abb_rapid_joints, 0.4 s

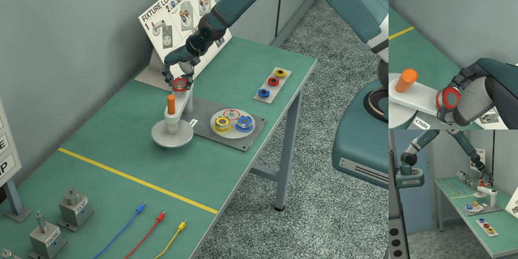R joints -1 42 102 3 0, 655 23 1039, -6 0 -100, 100 1 -6, 40, tips 15 18 124, 21 73 125, 4 73 125. Torso joints 803. Base. Camera -50 1098 1989, 39 -64 -66, -86 -52 -1
MoveAbsJ [-0.7,41.7,101.7,3.2,0.2], vmax, fine, tool0;
g_MoveTo 40.1;
Set_thumb [15.1,18.0,124.1];
Set_index [21.1,72.9,125.1];
Set_middle [3.7,73.2,125.4];
Set_torso [803.4];
Set_base [0.0,0.0,0.0];

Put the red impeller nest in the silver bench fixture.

MoveAbsJ [6.9,39.4,114.7,-7.3,0.1], vmax, fine, tool0;
g_MoveTo 25.5;
Set_thumb [16.1,36.6,120.3];
Set_index [20.3,62.0,122.5];
Set_middle [4.2,65.5,123.5];
Set_base [-0.1,0.0,0.0];
